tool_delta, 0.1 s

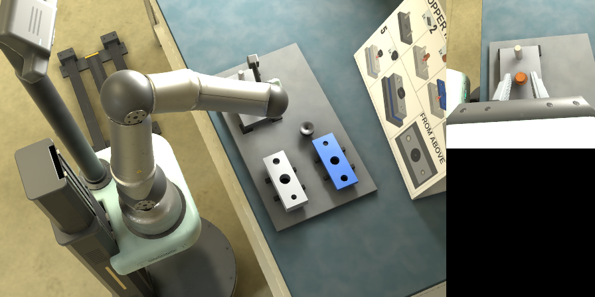R -64 1497 862, -23 79 56, 92 0 38, 36. Camera 1561, -8 90 43, 100 9 0

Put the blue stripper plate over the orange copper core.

R508504475500500500500
